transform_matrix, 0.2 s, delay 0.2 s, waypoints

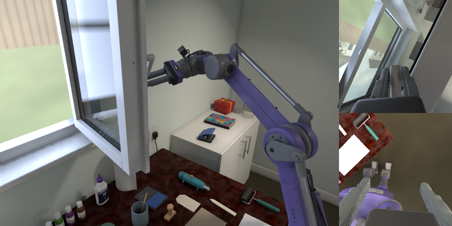R 377 -177 1341, 0 0 -100, 0 -100 0, 80. L 435 592 1427, -26 94 -21, -79 -34 -51, 18. Camera -303 592 1647, 90 -12 -41, -12 -99 1
right matrix: 1.000 0.000 0.002 0.377 0.000 -1.000 0.000 -0.177 0.002 0.000 -1.000 1.341; gripper: 0.080
left matrix: 0.551 -0.791 -0.264 0.435 -0.034 -0.338 0.941 0.592 -0.834 -0.510 -0.213 1.427; gripper: 0.018

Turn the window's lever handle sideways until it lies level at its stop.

right matrix: 1.000 0.000 0.001 0.379 0.000 -1.000 0.000 -0.176 0.001 0.000 -1.000 1.340
left matrix: 0.768 -0.620 -0.160 0.463 0.046 -0.196 0.980 0.608 -0.639 -0.759 -0.122 1.452; gripper: 0.000
